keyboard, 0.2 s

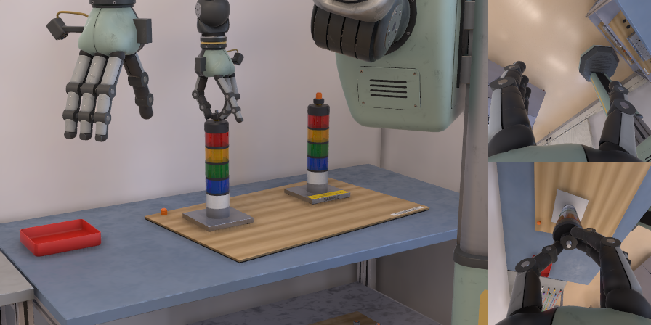R -68 338 1836, 1 100 -1, 81 -1 -59, 18, tips 0 -19 145, 23 11 147, 0 17 146, -23 87 141. L -170 203 1069, 0 100 0, 40 0 92, 126, tips 0 76 145, 23 -74 147, 0 -74 147, -23 -74 147. Base. Camera 608, 0 24 97, 100 0 0

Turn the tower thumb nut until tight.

R> a2 w2 e25 x14 ring 0 -2 1
